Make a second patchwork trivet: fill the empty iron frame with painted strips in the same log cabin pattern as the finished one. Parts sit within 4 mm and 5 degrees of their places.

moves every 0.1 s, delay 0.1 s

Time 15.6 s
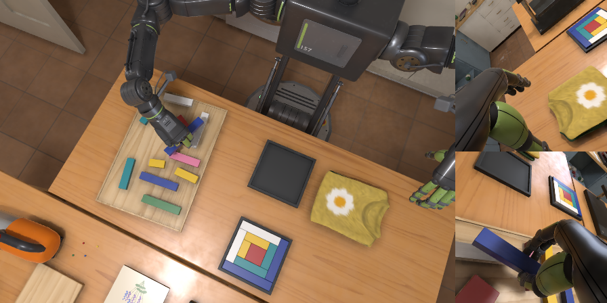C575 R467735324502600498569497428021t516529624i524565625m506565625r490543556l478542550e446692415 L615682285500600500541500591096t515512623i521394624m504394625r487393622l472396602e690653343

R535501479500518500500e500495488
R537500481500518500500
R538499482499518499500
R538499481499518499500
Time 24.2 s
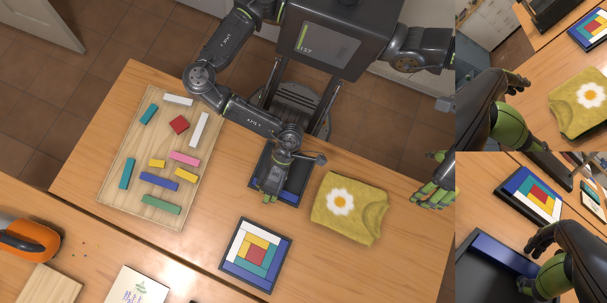C575 R535749286499600490459491409034t515522624i524571625m506571625r490540566l479539559e480696354 L615682285500600500541500591096t515512623i521394624m504394625r487393622l472396602e690654343

R501496502
R501492502t499501500
R500490501
R497489501
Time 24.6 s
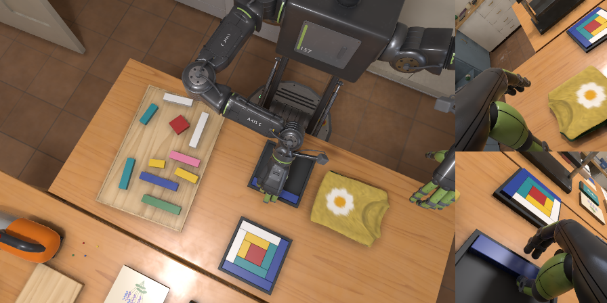C575 R536745286499600490459491409033t515523624i524571625m506571625r490540566l479539559e480695354 L615682285500600500541500591096t515512623i521394624m504394625r487393622l472396602e690654343

R492489501
R485486501501499500500e490488507
R477483502t501500500
R471484503
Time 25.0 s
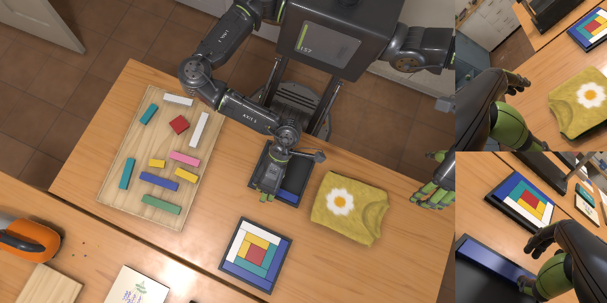C575 R530739287499600491460492409033t515523624i524571625m506571625r490540566l479539559e476690357 L615682285500600500541500591096t515512623i521394624m504394625r487393622l472396602e690653343

R465489504501499500500
R461493505
R458498506500499500500e476496526
R458501506501499500500
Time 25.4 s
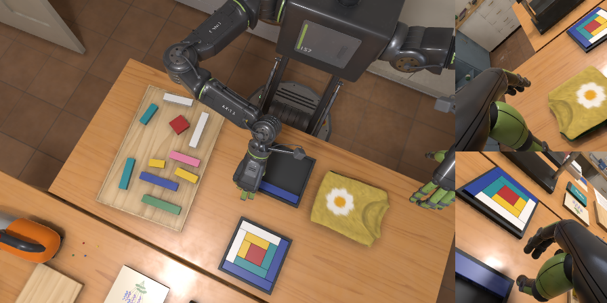C575 R513736288499600492461492408033t515523624i524571625m506571625r490540566l479539559e466688367 L615682285500600500541500591096t515512623i521394624m504394625r487393622l472396602e690654343

R460502506501499500500
R461502506
R460501505501499500500t500499500
R459500504
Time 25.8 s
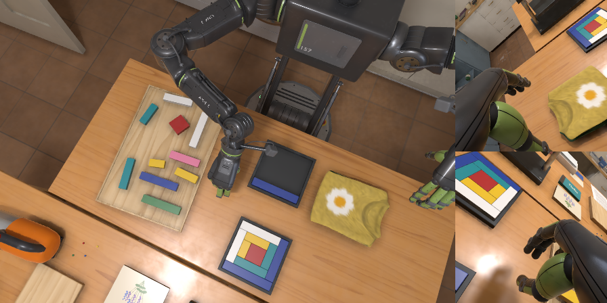C575 R496736290499600494463494407033t515523624i524571625m506571625r490540566l479539559e458689378 L615682285500600500541500591096t515512623i521394624m504394625r487393622l472396602e690653343

R459500503500499500500
R458500503500499501500e490497519
R459501503501499500500
R459499504501499500500
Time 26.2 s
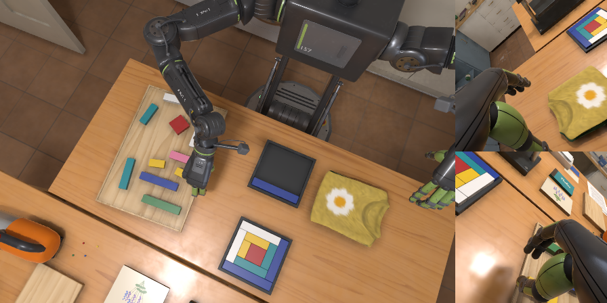C575 R477736291499600495464495407034t515522624i524571625m506571625r490540566l479539559e453688386 L615682285500600500541500591096t515512623i521394624m504394625r487393622l472396602e690654343

R459499505
R459500505500499500500
R459503504501499500500
R461508504
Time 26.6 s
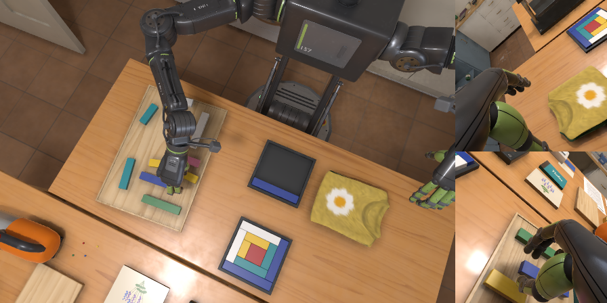C575 R459736292499600496466496406034t515522624i524571625m506571625r490540566l479539559e451689392 L615682285500600500541500591096t515512623i521394624m504394625r487393622l472396602e690653343

R465513505500499501500
R471513504500499501500e498502505
R476511502
R483509501500500500500
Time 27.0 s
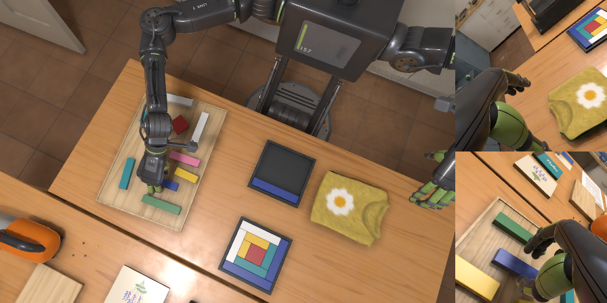C575 R446741294499600497467496406034t515522624i524571625m506571625r490540566l479539559e450691394 L615682285500600500541500591096t515512623i521394624m504394625r487393622l472396602e690654343

R490507501
hold
R499501501
hold
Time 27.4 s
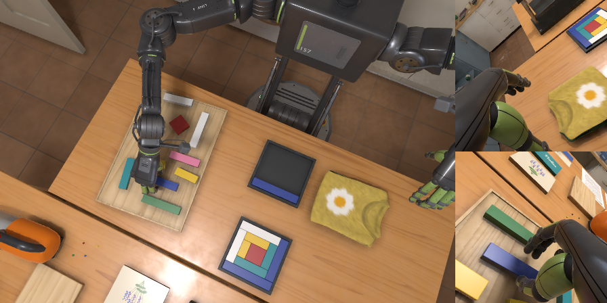C575 R443743294499600497467496406034t515522624i524571625m506571625r490540566l479539559e450692395 L615682285500600500541500591096t515512623i521394624m504394625r487393622l472396602e690654343

hold
hold
hold
R501501500
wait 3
R501503501499500500500
R501506502498500501500
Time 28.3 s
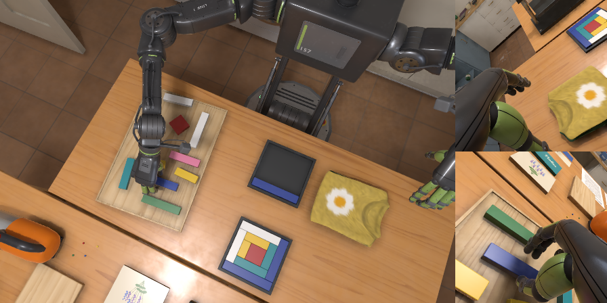C575 R443743293499600496467496406034t515522624i524571625m506571625r490540566l479539559e450692395 L615682285500600500541500591096t515512623i521394624m504394625r487393622l472396602e690654343

R500509502
R500510501
R501509500
R501508499
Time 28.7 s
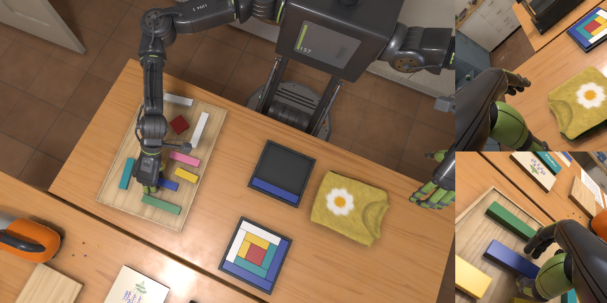C575 R443747294498600495467495406034t515522624i524571625m506571625r490540566l479539559e450693395 L615682285500600500541500591096t515512623i521394624m504394625r487393622l472396602e690654343

R500506500
R500504501
hold
R500501501
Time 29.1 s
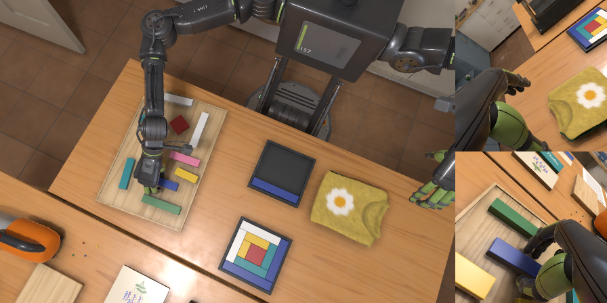C575 R444749294498600495467495406034t515522624i524571625m506571625r490540566l479539559e450694395 L615682285500600500541500591096t515512623i521394624m504394625r487393622l472396602e690654343

Rt500504500i500495500m500496500
hold
Ri500495500m500496500
Rt500503500i500495500m500496500
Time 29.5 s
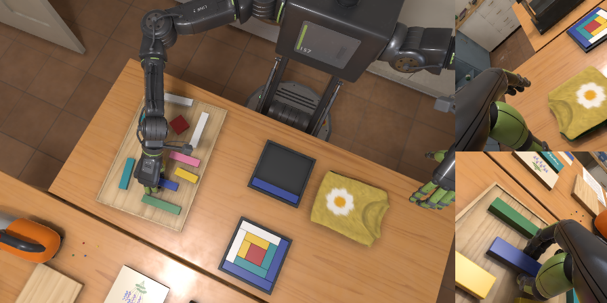C575 R444749294498600495467495406026t515526624i524567625m506567625r490540566l479539559e450694395 L615682285500600500541500591096t515512623i521394624m504394625r487393622l472396602e690654343

Ri500495500m500496500
Rt500503500i500497500m500496500
Rt499500500i500499500m500501500
Rt500505499i500497499m500499499
Rt501509498i499495498m500497498r500500497l500500498
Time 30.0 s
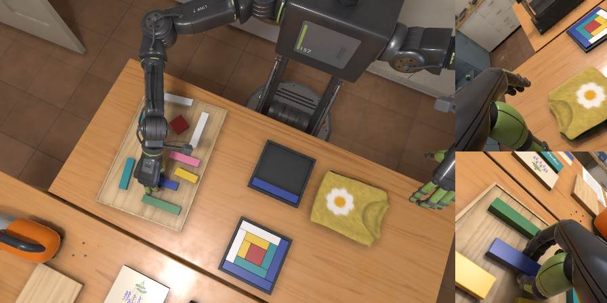C575 R444749294498600495467495406023t515526624i524564626m506565625r490540566l479539559e450694395 L615682285500600500541500591096t515512623i521394624m504394625r487393622l472396602e690654343

Rt501512497i499494498m500495498l501500497
Rr500500497
R500500500r500500497l501501497
R500498500r500500497
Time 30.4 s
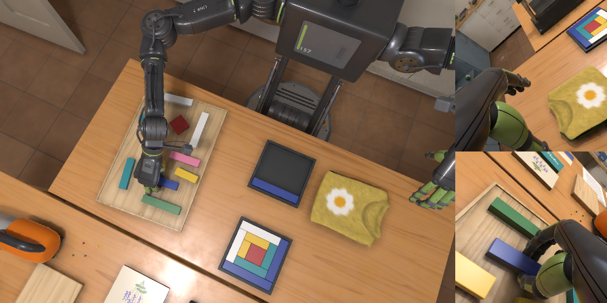C575 R444749294498600495467495406021t515528624i524563625m507564624r490540563l479539557e450694395 L615682285500600500541500591096t515512623i521394624m504394625r487393622l472396602e690654343

R500495501r500500497l500500498
R500490501r500500497l500500498
R501487501
R504485501500499500500r500501498l500501498
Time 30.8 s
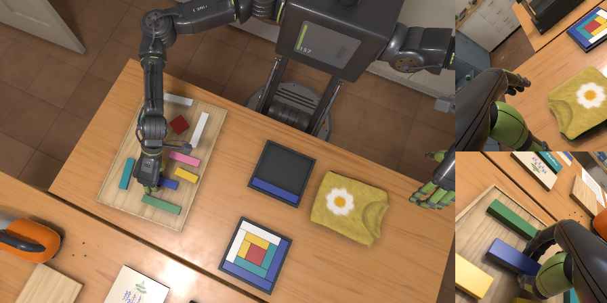C575 R443746294498600495467495406021t515528624i524563625m507564624r490540559l479540554e450693396 L615682285500600500541500591096t515512623i521394624m504394625r487393622l472396602e690654343

R507484501500498500500
R512484501500496500500
R518486501500493500500r500501499l500501499
R525489501500491500500e499493501
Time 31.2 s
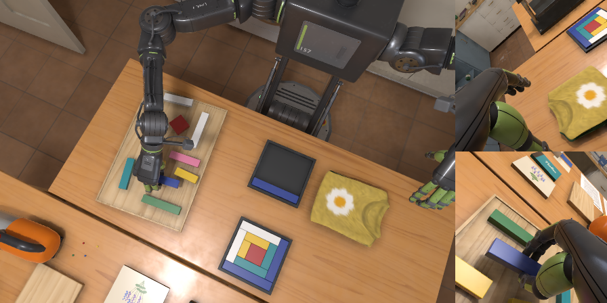C575 R449738294498600495473494404021t515528624i524563625m507564624r490541557l479541552e450691396 L615682285500600500541500591096t515512623i521394624m504394625r487393622l472396602e690654343

R530492502500489500500
R536496502501487500500r499501499l500501499
R539499502500485499500
R542501502500484499500
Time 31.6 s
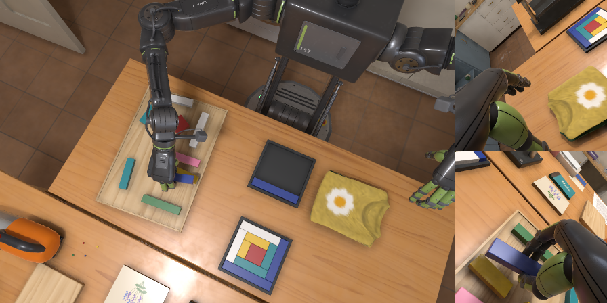C575 R462736295499600495489495401021t515528624i524563625m507564624r490542556l478542551e450690396 L615682285500600500541500591096t515512623i521394624m504394625r487393622l472396602e690654343

R542501502500485500500
R543501502500485500500e502498493
R543502502500485499500
R541500502500485500500
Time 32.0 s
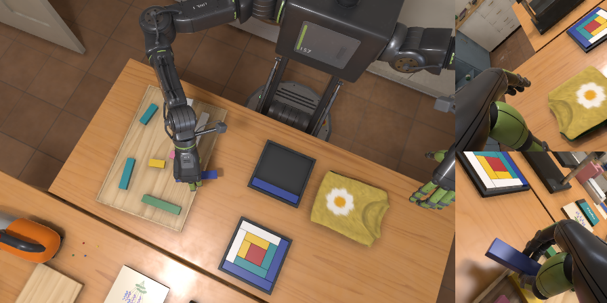C575 R482736296501600495515495401021t515528624i524563625m507564624r490542556l478542551e451690393 L615682285500600500541500591096t515512623i521394624m504394625r487393622l472396602e690654343

R541500501500485500500
R541499499500485500500
R541500499500484499500
R540500499500484499500
